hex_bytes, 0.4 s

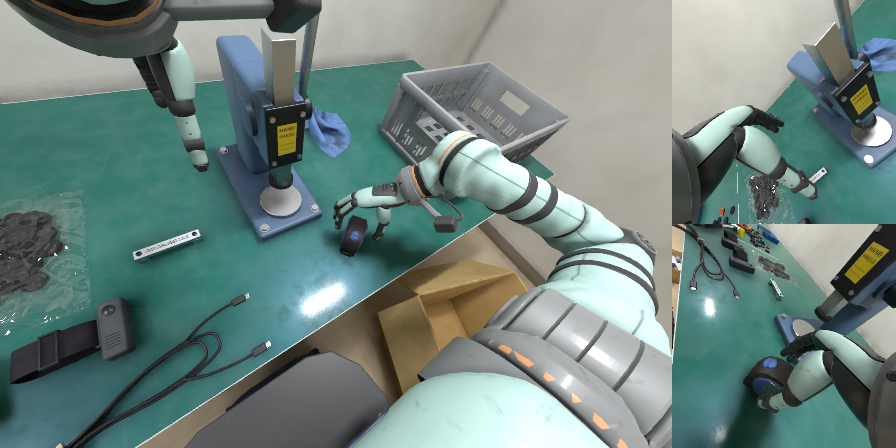R 112 364 219, -6 98 -21, -96 1 29, 62, tips 13 2 105, 18 76 105, 3 77 105. L -118 165 197, 0 100 0, 53 0 -85, 81, tips 13 10 103, 18 -89 104, 3 -90 105. Camera 424, 16 84 52, 98 -19 0

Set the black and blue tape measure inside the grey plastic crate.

7F27FE85880080080046F7FF8188008017D78007FF7D7800800800800800800800000800800800800800800800800800
